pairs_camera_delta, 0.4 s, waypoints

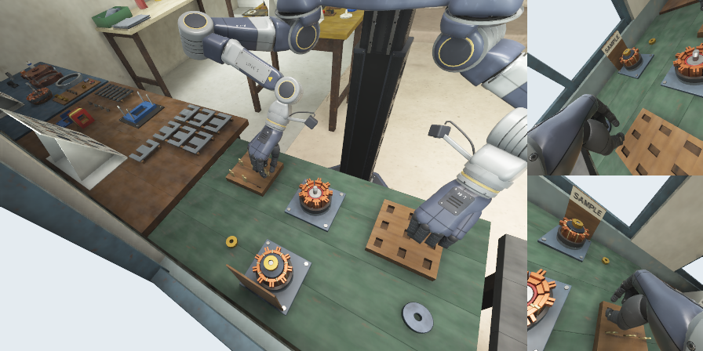R 14 -12 714, 10 68 72, -74 53 -41, 5, tips 16 32 125, 16 62 126, 6 43 74, -10 40 66, -21 39 59. L 328 116 498, 17 61 77, 83 -51 22, 5, tips 15 -33 124, 16 -61 125, 7 -44 74, -10 -40 66, -22 -39 60. Base. Camera 1441, -17 -62 -77

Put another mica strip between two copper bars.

R: position x=-82 y=-9 z=+36 rotation rx=-1.3 ry=-5.5 rz=-6.0 grip=-1 thumb thumb_x=+0 thumb_y=+0 thumb_z=+0 index index_x=+1 index_y=+0 index_z=+0 middle middle_x=-1 middle_y=+1 middle_z=+0 ring ring_x=+0 ring_y=+0 ring_z=+0 little little_x=+0 little_y=+0 little_z=+0 | L: position x=-1 y=+0 z=+0 rotation rx=+0.0 ry=+0.1 rz=+0.0 grip=-1 thumb thumb_x=+0 thumb_y=+0 thumb_z=+0 index index_x=+0 index_y=+0 index_z=+0 middle middle_x=+0 middle_y=+0 middle_z=+0 ring ring_x=+0 ring_y=+0 ring_z=+0 little little_x=+0 little_y=+0 little_z=+0 | base forward=+0 left=+0 turn_left=+0.0
